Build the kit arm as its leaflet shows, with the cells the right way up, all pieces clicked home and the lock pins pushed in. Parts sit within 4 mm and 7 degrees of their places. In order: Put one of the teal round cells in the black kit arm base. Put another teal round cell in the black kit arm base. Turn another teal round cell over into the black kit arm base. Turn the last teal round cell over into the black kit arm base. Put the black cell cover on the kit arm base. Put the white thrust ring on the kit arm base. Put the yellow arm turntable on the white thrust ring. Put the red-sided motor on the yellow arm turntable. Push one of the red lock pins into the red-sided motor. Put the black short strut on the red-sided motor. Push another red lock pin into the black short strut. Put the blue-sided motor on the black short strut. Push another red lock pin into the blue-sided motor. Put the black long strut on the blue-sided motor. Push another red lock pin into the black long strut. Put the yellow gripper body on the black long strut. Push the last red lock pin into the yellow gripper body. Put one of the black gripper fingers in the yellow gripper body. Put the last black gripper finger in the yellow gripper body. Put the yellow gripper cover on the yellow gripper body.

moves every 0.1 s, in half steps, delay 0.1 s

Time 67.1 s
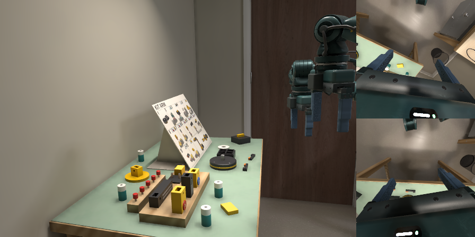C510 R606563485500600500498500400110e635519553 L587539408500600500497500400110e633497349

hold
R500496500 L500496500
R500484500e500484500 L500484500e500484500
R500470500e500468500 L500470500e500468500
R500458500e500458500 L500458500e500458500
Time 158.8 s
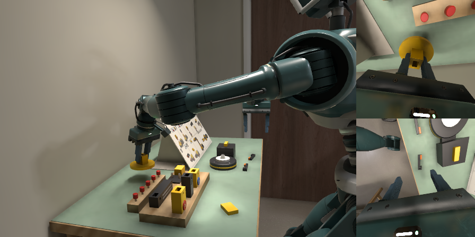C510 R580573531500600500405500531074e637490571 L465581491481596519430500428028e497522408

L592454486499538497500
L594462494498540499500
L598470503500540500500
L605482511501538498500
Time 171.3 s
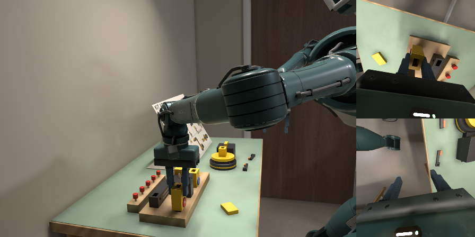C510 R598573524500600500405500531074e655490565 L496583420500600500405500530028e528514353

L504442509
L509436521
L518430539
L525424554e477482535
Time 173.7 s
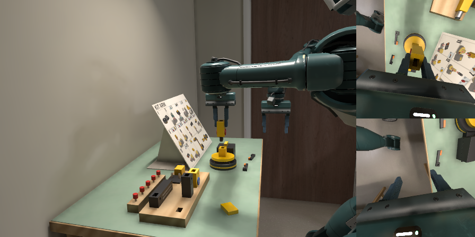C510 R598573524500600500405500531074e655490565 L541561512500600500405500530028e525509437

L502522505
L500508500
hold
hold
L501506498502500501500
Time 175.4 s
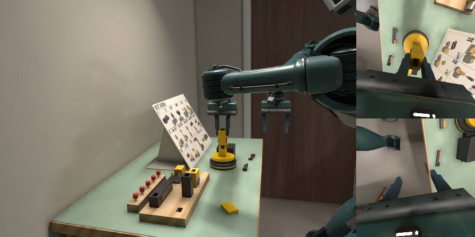C510 R598573525500600500405500531074e655491565 L542569514499600502405499530028e527514439

L501524498
L501522498
L501522498
L501526498
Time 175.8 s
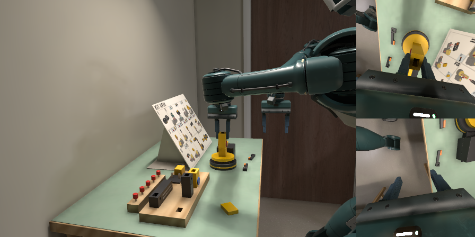C510 R598573524500600500405500531074e655490565 L542573514499600502405499530028e527516439

L499526497
L499526497
hold
L500520496
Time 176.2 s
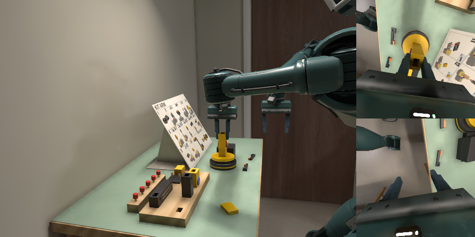C510 R598573524500600500405500531074e655491565 L542573514499600502405499531028e527516439

L502512496
L502504496
L502498496
hold
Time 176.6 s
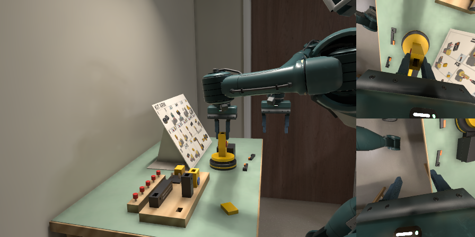C510 R598573525500600500405500531074e655491565 L542573514499600502405499531028e527516439

L501496498
hold
hold
L500498500
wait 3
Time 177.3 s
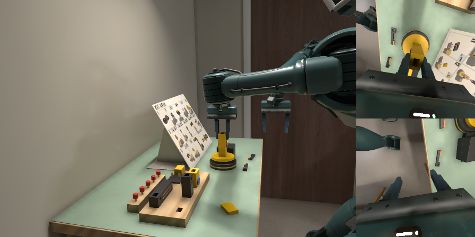C510 R598573525500600500405500531074e655490565 L542573514500600501405499531028e527516439

L500500500500500500500
hold
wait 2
L500500500502500501518
hold
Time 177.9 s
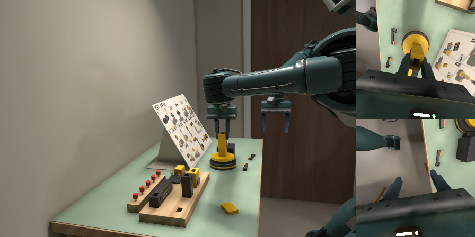C510 R598573524500600500405500531074e655491565 L542573514500600501405500531028e528516440

hold
L500500500
hold
hold
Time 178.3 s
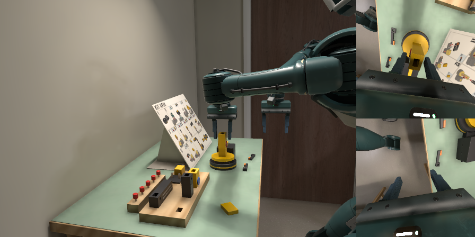C510 R598573524500600500405500531074e655491565 L542573514500600501405499531046e527516439

R500478500 L501484498
R500452500 L499468497
R500426500 L496450495
R500412500 L490442490497502501487
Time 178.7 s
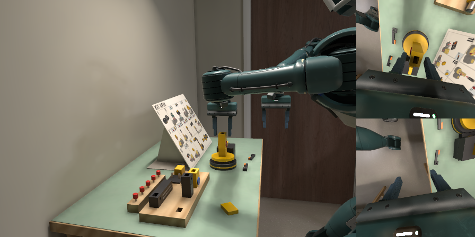C510 R598566524500600500405500531074e657489565 L542568514500600502405499531046e527515439

R500418500e519466490 L466456466491504504500
R500442500 L442480439485504508500
R498468499 L424494423481506510500
L419500418479508509500
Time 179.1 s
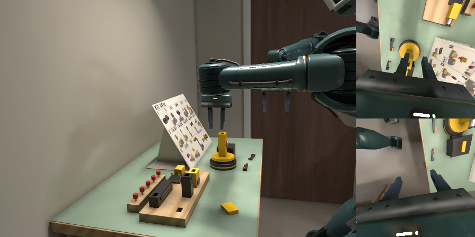C510 R598551524500600500405500531074e661482563 L533561504495600494406498533033e524510434

L417500417477506508500e475484453
L417502417476506510500e481484451
L417504417478508511500e483488452
L418508415478508511500e484492453
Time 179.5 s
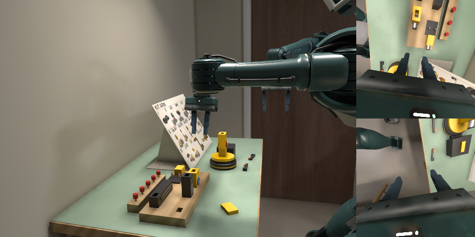C510 R598550524500600500405500531074e661482563 L515561486487597478408497539033e519507424

L419510418478506511500
L420514421478506511500
L420518421478508511500
L421524419478508511500
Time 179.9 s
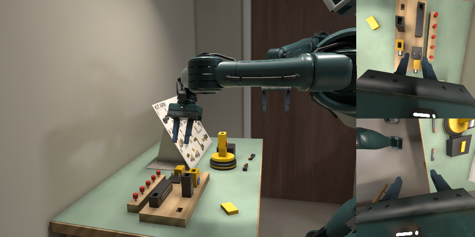C510 R598550524500600500405500531074e661482563 L497564468479591464410496544033e516506414

L421528419478506511500e495502468
L422528422479506509500
L421528423479508509500
L422532422478508511500
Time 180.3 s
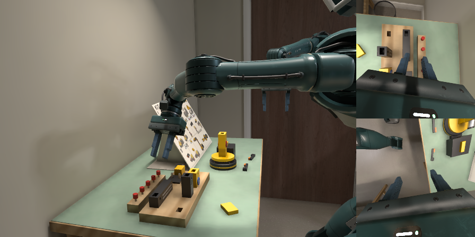C510 R598550525500600500405500531074e661482563 L480570450470582451413498550033e515507407

L427534429481508510500
L435536435484506509500
L458538459489504508500e501514498
L483538482494502503500
